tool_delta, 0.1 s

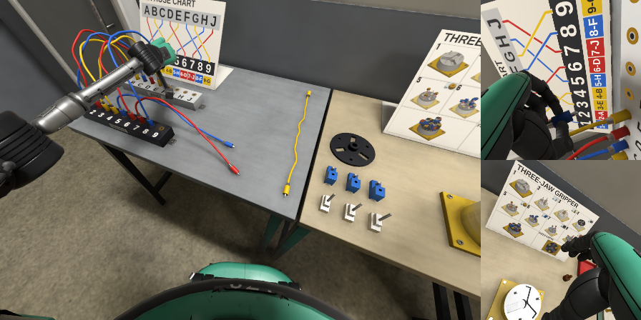R 519 52 127, 0 100 1, 58 -1 82, 96, tips 15 -12 123, 21 106 124, 4 106 125, -13 107 122, -28 104 102. L -301 337 673, -66 46 59, -67 0 -74, 2, tips 18 -34 106, 18 -58 109, 6 -45 63, -10 -43 56, -22 -42 50. Base. Head 5 48. Camera 474, -1 82 58, 100 1 0

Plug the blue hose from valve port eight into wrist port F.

R500500500 L501500499500500500498t501486492i503515490m500499498r500499499l500499499 B500500500 E500500
